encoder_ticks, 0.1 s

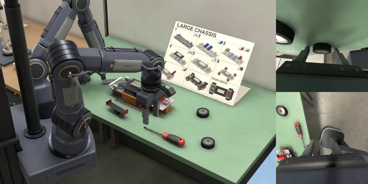R joints -27 -9 -34 115 -26 72 71, 311 -330 217, 0 0 -100, -93 -36 0, 48. L joints -9 45 -25 116 -29 63 -10, 253 319 18, -65 30 -70, -42 -91 0, 76. Torso joints 530. Base. Camera -327 -1349 1101, 42 73 -54, 86 -50 -1
1740,1946,1664,3355,1750,2870,2850,48,1945,2556,1759,3370,1723,2760,1936,76,530,0,0,2048

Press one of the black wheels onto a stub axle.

1740,1946,1664,3355,1750,2870,2850,48,1946,2556,1759,3370,1723,2759,1936,76,530,0,0,2048
